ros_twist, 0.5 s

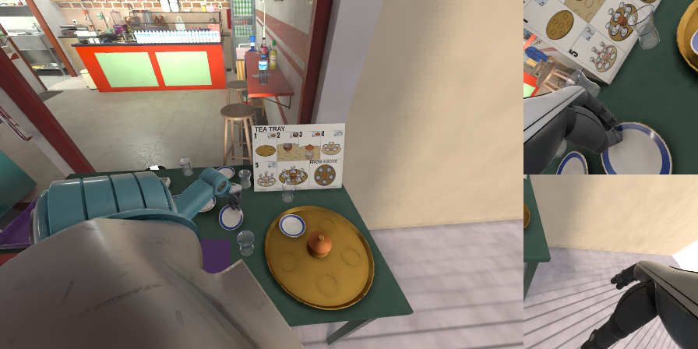R 383 -277 211, 0 0 -100, 100 0 0, 96, tips 15 -12 123, 21 106 124, 4 106 125. L 304 525 52, -12 -7 -99, -83 -54 14, 0, tips 15 -39 123, 21 -52 125, 5 -53 124. Base. Head 52 42. Camera 85 66 673, 46 59 -67, 79 -62 0

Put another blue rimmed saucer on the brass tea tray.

right_twist: {linear: {x: 0.000, y: 0.000, z: 0.000}, angular: {x: 0.00, y: 0.00, z: 0.00}}
right_gripper: {position: 0.096}
right_thumb: {thumb_x: 0.000, thumb_y: 0.000, thumb_z: 0.000}
right_index: {index_x: 0.000, index_y: 0.000, index_z: 0.000}
right_middle: {middle_x: 0.000, middle_y: 0.000, middle_z: 0.000}
left_twist: {linear: {x: -0.018, y: -0.012, z: 0.044}, angular: {x: -0.01, y: 0.00, z: 0.00}}
left_gripper: {position: 0.000}
left_thumb: {thumb_x: 0.000, thumb_y: 0.003, thumb_z: 0.001}
left_index: {index_x: 0.000, index_y: -0.002, index_z: 0.000}
left_middle: {middle_x: 0.000, middle_y: 0.000, middle_z: 0.000}
cmd_vel: {linear: {x: 0.000, y: 0.000}, angular: {z: 0.000}}
head: {pan: 0.00, tilt: 0.00}
